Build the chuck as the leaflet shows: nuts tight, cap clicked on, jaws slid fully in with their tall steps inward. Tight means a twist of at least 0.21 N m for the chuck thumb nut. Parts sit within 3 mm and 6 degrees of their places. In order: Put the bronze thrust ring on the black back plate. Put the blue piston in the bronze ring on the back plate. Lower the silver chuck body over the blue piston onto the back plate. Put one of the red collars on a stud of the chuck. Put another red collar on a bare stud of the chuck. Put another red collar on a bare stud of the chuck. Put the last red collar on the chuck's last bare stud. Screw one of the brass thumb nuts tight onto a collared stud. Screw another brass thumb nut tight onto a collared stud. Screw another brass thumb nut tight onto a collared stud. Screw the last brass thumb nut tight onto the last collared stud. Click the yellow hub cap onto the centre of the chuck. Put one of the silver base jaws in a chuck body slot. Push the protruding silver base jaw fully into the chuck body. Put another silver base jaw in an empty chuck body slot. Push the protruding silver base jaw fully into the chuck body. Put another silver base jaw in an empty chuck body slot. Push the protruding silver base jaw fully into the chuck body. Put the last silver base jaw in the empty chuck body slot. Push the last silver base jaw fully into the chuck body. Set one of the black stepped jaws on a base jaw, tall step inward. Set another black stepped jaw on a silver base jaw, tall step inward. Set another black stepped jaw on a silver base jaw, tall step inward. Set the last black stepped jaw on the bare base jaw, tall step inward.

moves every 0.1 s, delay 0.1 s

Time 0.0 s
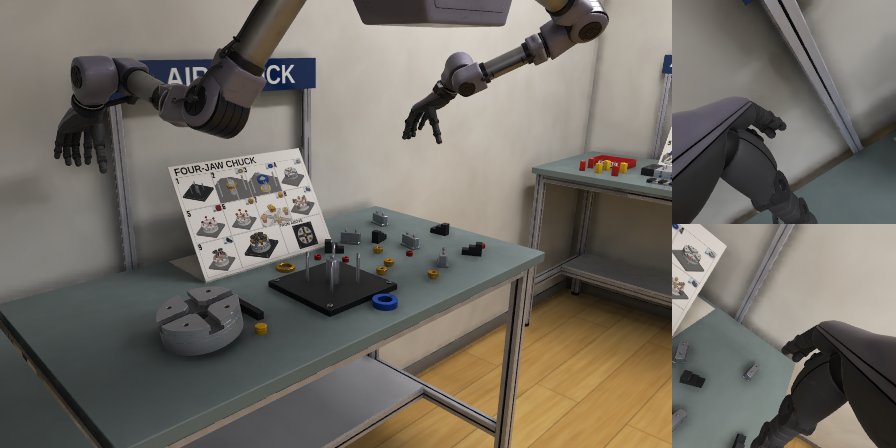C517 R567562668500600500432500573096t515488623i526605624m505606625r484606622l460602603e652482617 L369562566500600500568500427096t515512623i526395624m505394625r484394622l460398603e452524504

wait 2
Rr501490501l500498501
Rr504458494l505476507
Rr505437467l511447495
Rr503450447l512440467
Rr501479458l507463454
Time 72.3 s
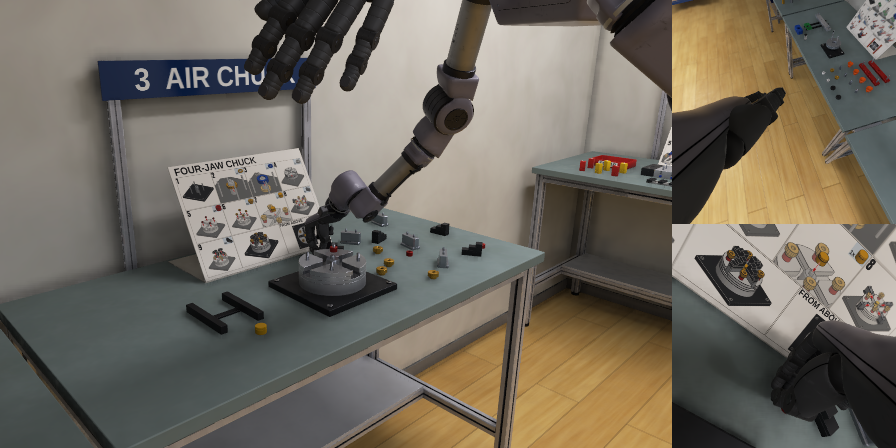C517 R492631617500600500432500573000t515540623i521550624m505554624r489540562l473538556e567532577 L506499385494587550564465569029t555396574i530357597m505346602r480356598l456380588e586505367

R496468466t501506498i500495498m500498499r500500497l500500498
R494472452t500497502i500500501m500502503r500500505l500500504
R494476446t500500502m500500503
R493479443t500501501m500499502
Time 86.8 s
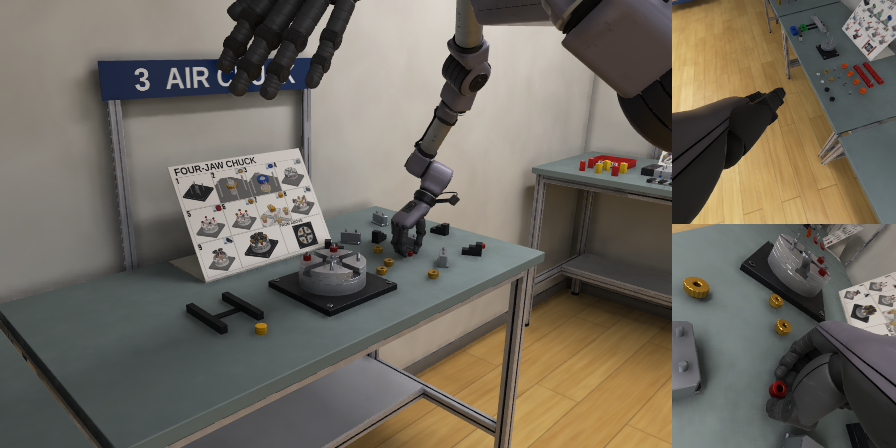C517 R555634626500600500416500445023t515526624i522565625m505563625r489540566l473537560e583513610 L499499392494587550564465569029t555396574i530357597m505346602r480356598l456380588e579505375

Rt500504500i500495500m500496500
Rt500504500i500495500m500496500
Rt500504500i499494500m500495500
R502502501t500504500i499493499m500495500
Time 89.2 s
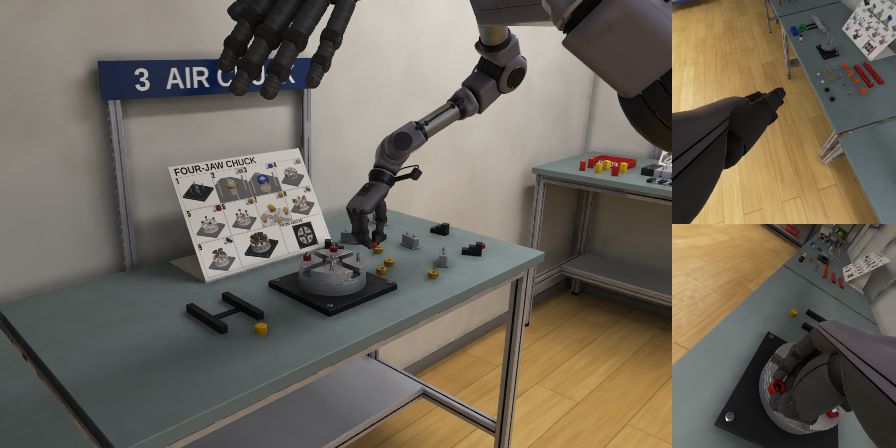C517 R523608568508599493423502436010t514533624i522560626m505555625r488543555l472540551e602511603 L500499392494587550564465569029t555396574i530357597m505346602r480356598l456381589e579505375

R451507467506508505500 Ll499496495
R462503472505506504500
R472501477503505503500
R486500489t501510498i499492498
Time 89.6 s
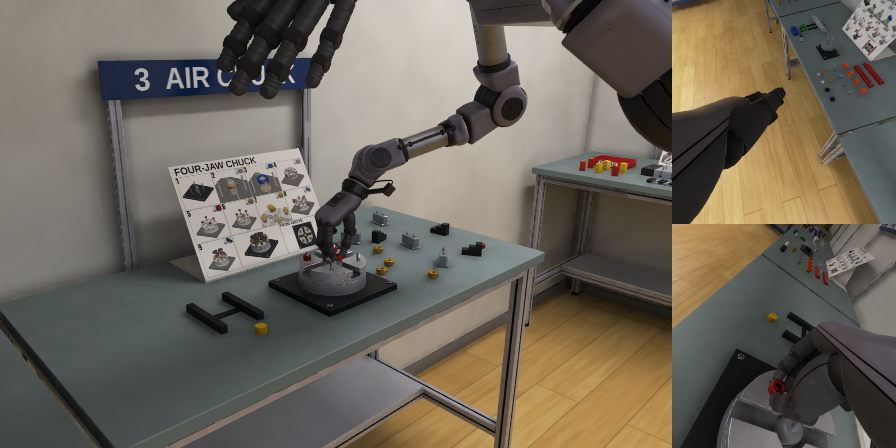C517 R504610555501600499417500444010t515533624i522560626m505555625r488543555l472540551e596528580 L499499392494587550564465569029t555396574i530357597m505346602r480356598l456380589e579505375

R494500496t501508498m500498499
R500500500501500500500
Ri499493498
hold
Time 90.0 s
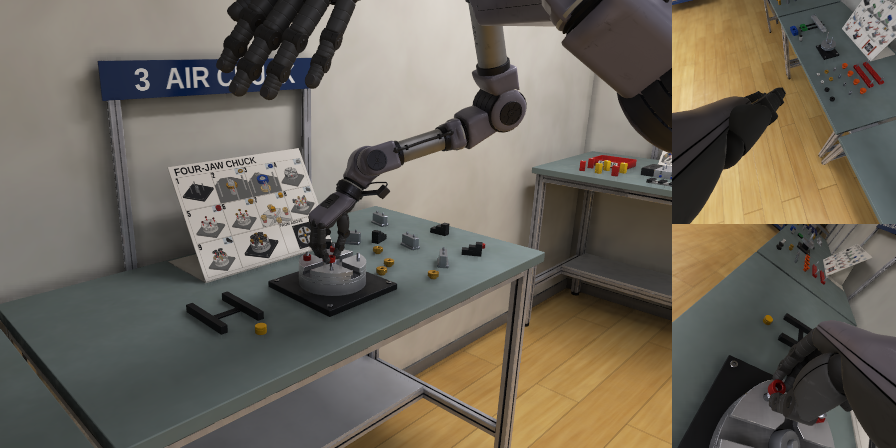C517 R502610553500600500416500445011t515532624i522560626m505555625r488543555l472540551e595530575 L499499392494587550564465569029t555396574i530357597m505346602r480356598l456380588e579505375

R500501501
R501503503499500500500
R501505504498500501500
R501508503
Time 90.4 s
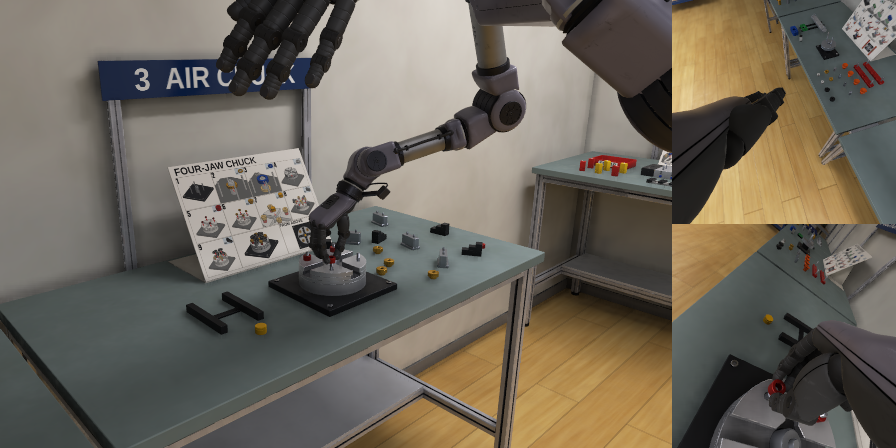C517 R502611554500600499416499445011t515532624i522560626m505555625r488543555l472540551e594530576 L499499392494587550564465569029t555396574i530357597m505346602r480356598l456380588e579505375

R500510501
R500511499
R500509500
R501506500
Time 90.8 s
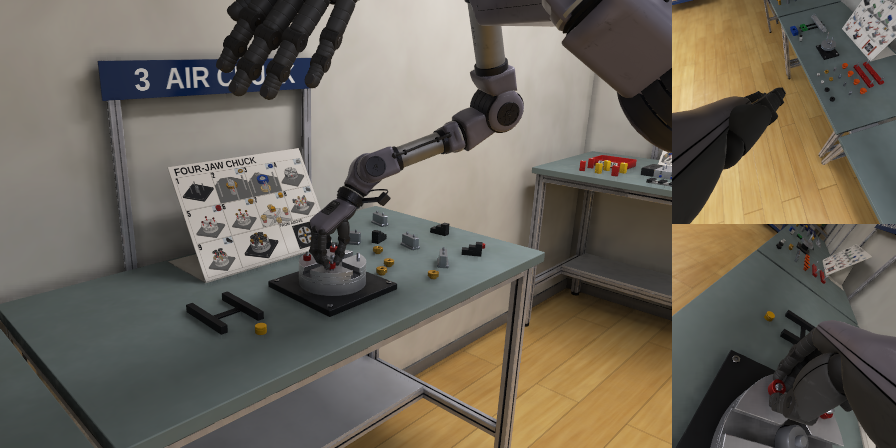C517 R502615554499600499416499445011t515532624i522560626m505555625r488543555l472540551e593531575 L500499392494587550564465569029t555396574i530357597m505346602r480356598l456380588e579505375

hold
hold
Rt501505499i500496499m500499500
Rt500501500i500499500m500499500
Rt500499500i500501500m500501500
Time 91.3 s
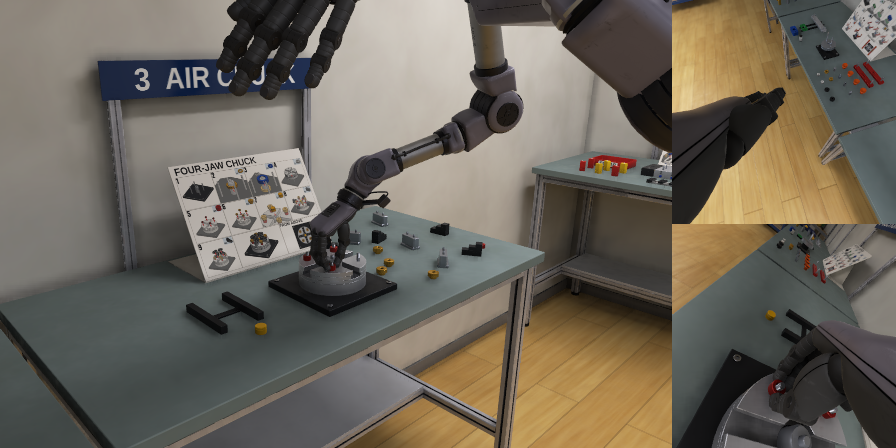C517 R502616554499600499416499445011t514531624i522560626m505555625r488543555l472540551e593531575 L499499392494587550564465569029t555396574i530357597m505346602r480356598l456380588e579505375

hold
Rt500499500i500502500m500502500
Ri500502500m500502500
R500501500t500495500i501506500m500506500r500500501
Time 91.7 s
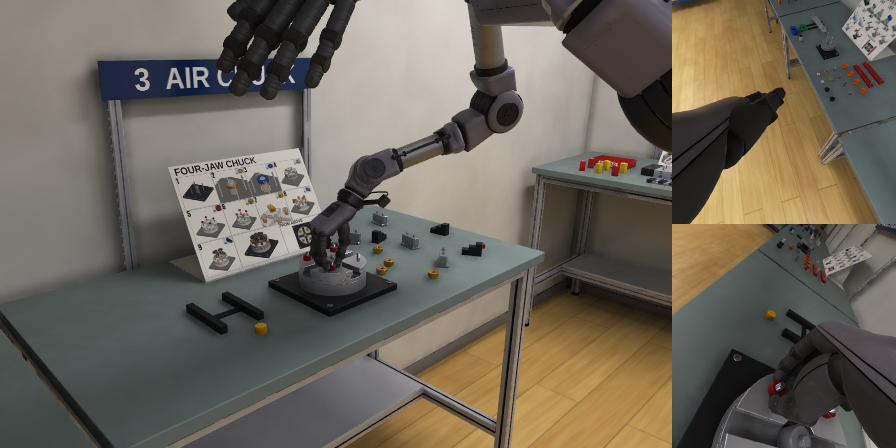C517 R502616554499600499416499445014t514530624i522561626m505557625r488543555l472540551e593531575 L499499392494587550564465569029t555396574i530357597m505346602r480356598l456380588e579505375

Rt501490500i501512499m500511500r500498505l500499504 Ll500501500
Rt501485500i501515499m500513501r500497506l501497505
Rt501485499m500510500r500498507l501498506
Rt500488499i500503500m500506500r500499505l500499504 Ll499496495
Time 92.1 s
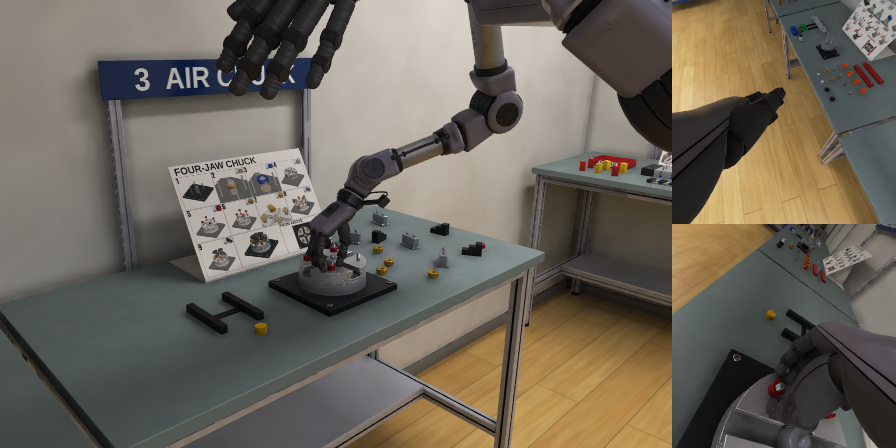C517 R502616554499600499416499445032t515522624i523572625m505567625r488541560l473539554e593531575 L499499392494587550564465569029t555396574i530357597m505346602r480356598l457382590e579505375

Rt500494500i500498500r500500504l500500503
Rt500503501
R500499500t500508501l500500501
R500492500t500508500
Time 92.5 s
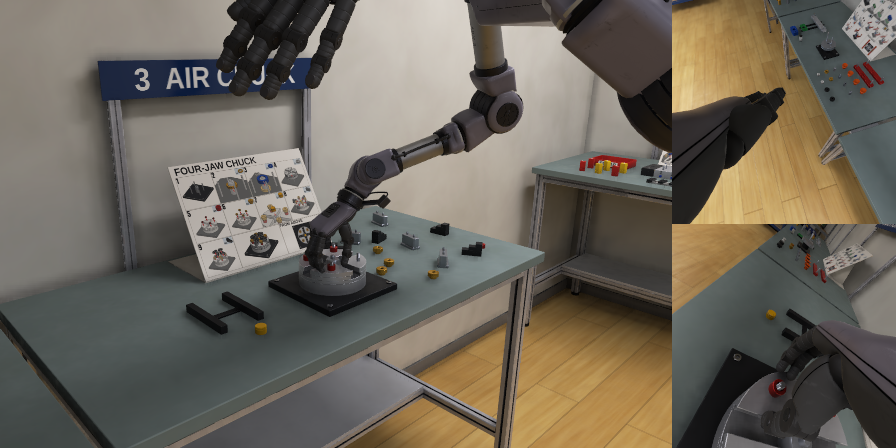C517 R502616554499600499416499445046t515512624i523574625m505573625r489540565l473538559e593531575 L499499392494587550564465569029t555396574i530357597m505346602r480356598l456380589e579505375

R500479500t500505500
R507474506500505499500
R520480517500515500500
R531491525500522500500
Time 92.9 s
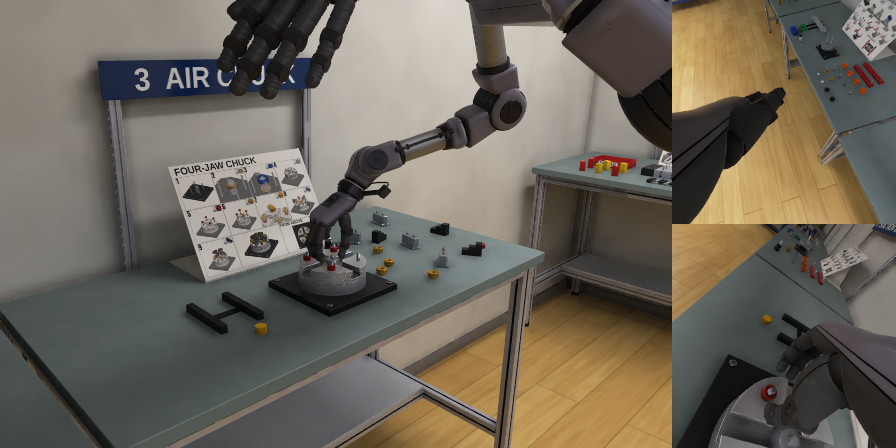C517 R503609555500600499415499447039t515520624i523574625m505573625r489540566l473538559e596529577 L499499392494587550564465569029t555396574i530357597m505346602r480356598l456380588e579505375

R536499528500526500500
R533503528500525500500
R532505525500523500500
R528505523500521500500
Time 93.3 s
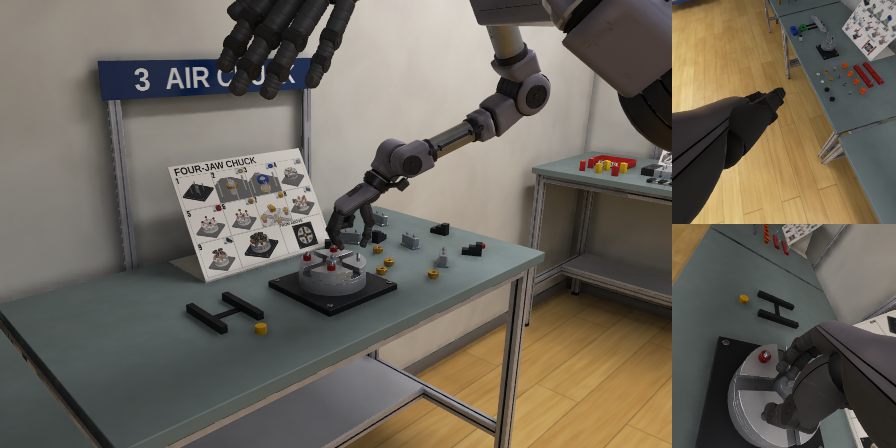C517 R515607566500600499403500478038t515520624i523574625m505573625r489540566l473538559e610521580 L499499392494587550564465569029t555396574i530357597m505346602r480356598l456380588e579505375

R525505519501519500500
R522504517501517500500
R522504516500516500500
R522504517500516500500
